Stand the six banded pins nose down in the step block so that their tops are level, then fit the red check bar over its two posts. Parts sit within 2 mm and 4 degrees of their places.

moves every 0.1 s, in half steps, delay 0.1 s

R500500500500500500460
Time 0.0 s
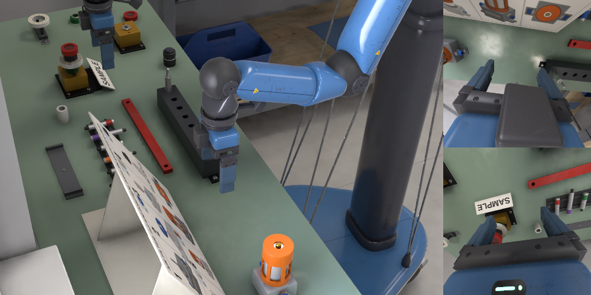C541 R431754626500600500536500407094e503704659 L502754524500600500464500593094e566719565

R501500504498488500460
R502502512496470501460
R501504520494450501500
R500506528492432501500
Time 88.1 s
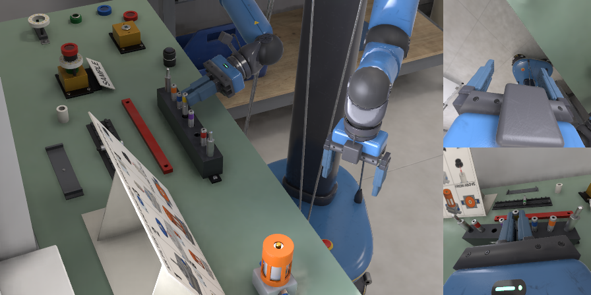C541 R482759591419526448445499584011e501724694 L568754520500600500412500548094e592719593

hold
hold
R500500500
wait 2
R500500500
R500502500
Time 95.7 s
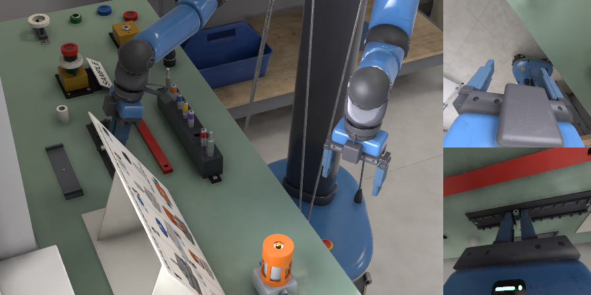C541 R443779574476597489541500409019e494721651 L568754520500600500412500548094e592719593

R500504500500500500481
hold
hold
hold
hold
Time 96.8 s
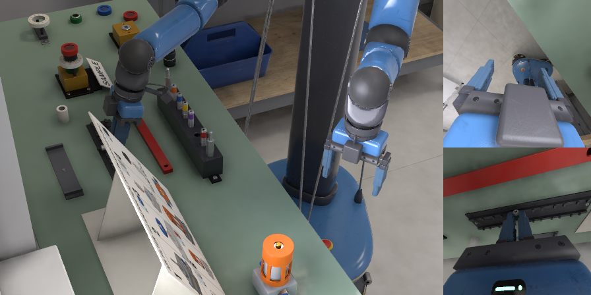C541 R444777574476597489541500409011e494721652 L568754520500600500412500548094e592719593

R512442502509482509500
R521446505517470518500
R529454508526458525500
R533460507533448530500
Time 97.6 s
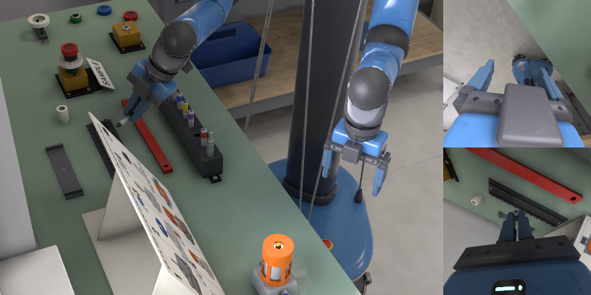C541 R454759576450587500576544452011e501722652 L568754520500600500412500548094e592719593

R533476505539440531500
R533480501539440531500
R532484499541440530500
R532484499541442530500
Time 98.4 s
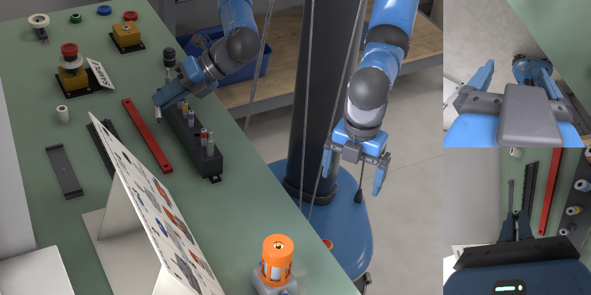C541 R469750577419556482536571560011e509725667 L568754520500600500412500548094e592719593

R534490497544448536500
R536490497544448538500
R538490496544450540500
R542492496543452544500
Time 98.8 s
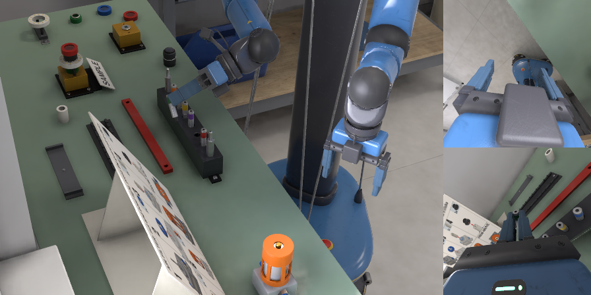C541 R477748576415540465488549586011e509726675 L568754520500600500412500548094e592719593

R544496496543452544500
R542510498538458539500
R536524499531464532500
R526540498521474521500
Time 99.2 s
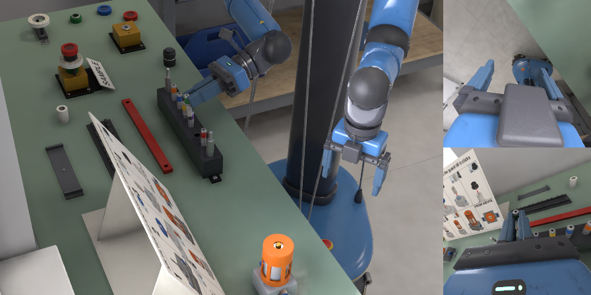C541 R486748575419529450452516586011e507726680 L568754520500600500412500548094e592719593

R516550500514486512500
R506548501507494505500
R502536500
R500520500
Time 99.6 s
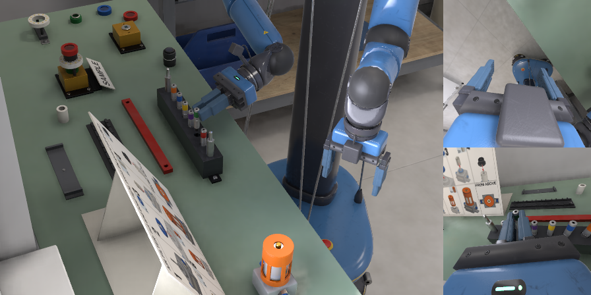C541 R489757575423526442440499580011e506726682 L568754520500600500412500548094e592719593

hold
R500500502
hold
hold
hold
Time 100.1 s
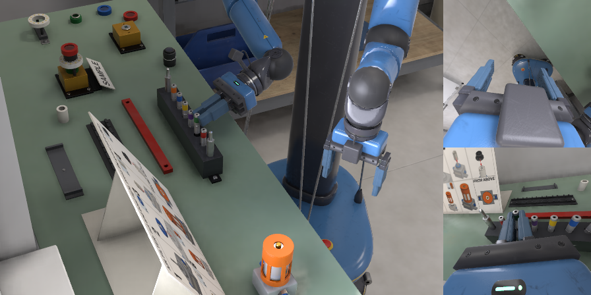C541 R490760575423527442440500580011e506726681 L568754520500600500412500548094e592719593

R500502500
R500506500
R502508500
R502508500
R500508500
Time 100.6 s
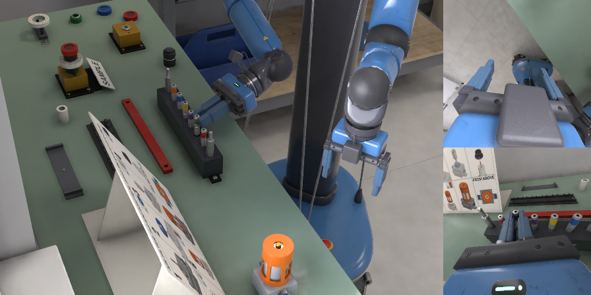C541 R490761575423527442440500580011e507726681 L568754520500600500412500548094e592719593

R498510500
R500510500
R500508500
R500506500
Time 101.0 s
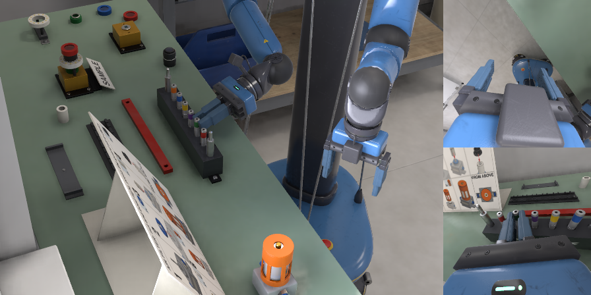C541 R490763575423527442440500580011e507726680 L568754520500600500412500548094e592719593

R500506502
R500506502
R500510500
R498512500
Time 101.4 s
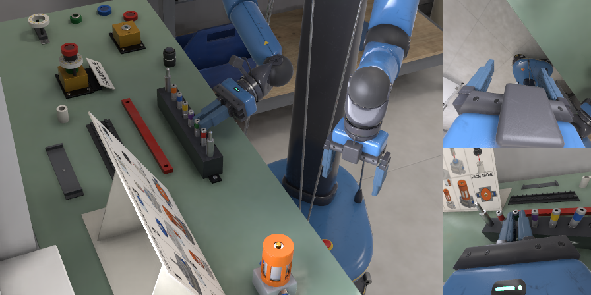C541 R490764575423526442440500580011e507726680 L568754520500600500412500548094e592719593

R500500498500500500500
R498500500502500498500
hold
hold
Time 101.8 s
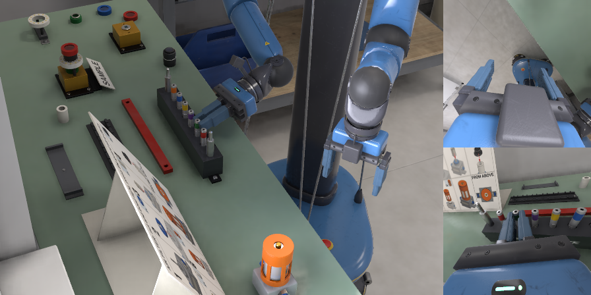C541 R490764575423525442440500580011e507726680 L568754520500600500412500548094e592719593

hold
hold
R500502500500500500515
R500502500502500498507
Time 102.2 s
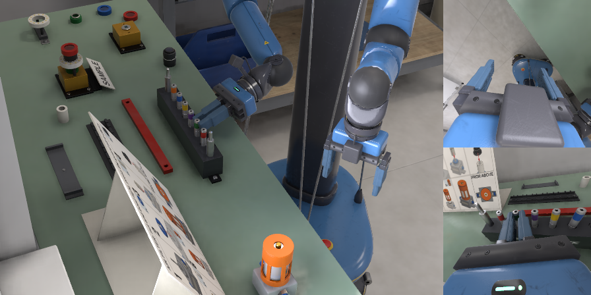C541 R490764575423526442440500580011e507726680 L568754520500600500412500548094e592719593

hold
hold
hold
hold
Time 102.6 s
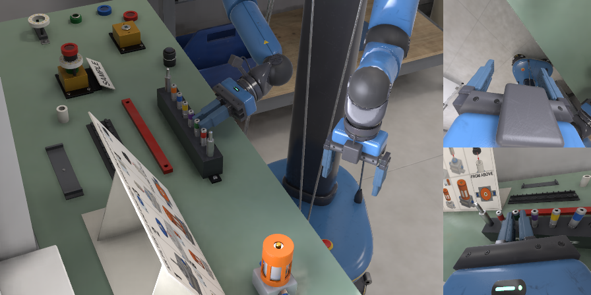C541 R490764575423527442440500580018e507726680 L568754520500600500412500548094e592719593

hold
R500496502
R500494502
R500484500
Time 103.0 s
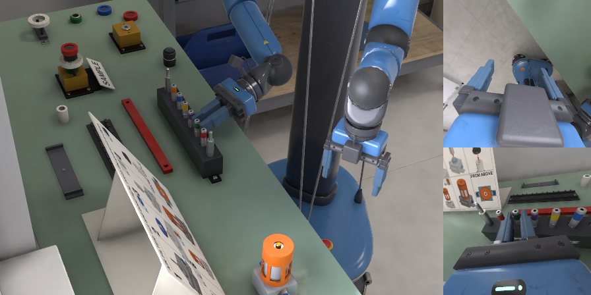C541 R490764575423527442440500580018e507726680 L568754520500600500412500548094e592719593

R500470500
R494456501500502498500
R490444503497506494500
R477450509495516482500
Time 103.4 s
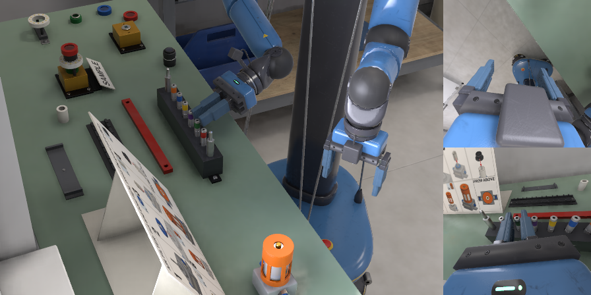C541 R489758575423528443440500580018e506726682 L568754520500600500412500548094e592719593

R460468518493528469500
R445490526492538457500
R436510532490546447528
R438522533489552441500
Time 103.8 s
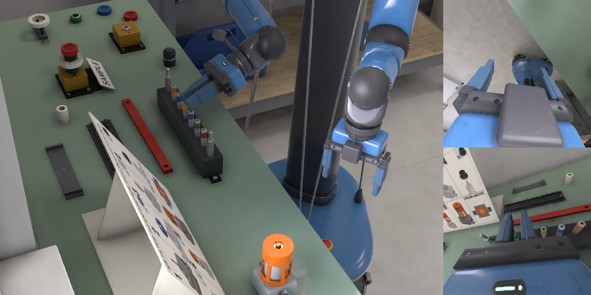C541 R479751580421546459464519591018e507726681 L568754520500600500412500548094e592719593

R446528534487554439500
R451532536487554439500
R455536537487552439500
R457542539487552437500
